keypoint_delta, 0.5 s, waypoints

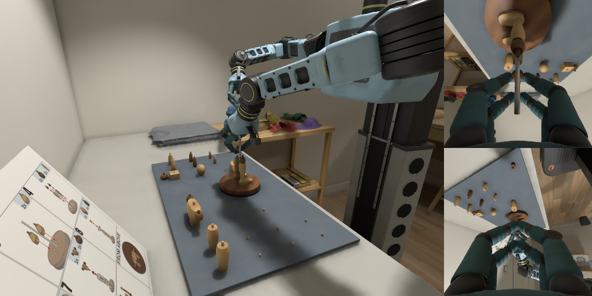R 64 160 979, -3 74 -67, 100 0 -5, 0, tips 19 -5 129, 19 5 130, -19 5 130, -19 -5 130. L 37 239 710, -21 81 55, -93 0 -36, 13, tips 19 14 131, 19 -16 131, -19 -10 129, -19 10 129. Base. Camera 1165, -1 34 94, 100 2 0

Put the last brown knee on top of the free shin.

R500500500t500517490i500475483m500474483r500525484 L498513499517502506492501497t500497499i500506498m500500500r500500500 B500500500
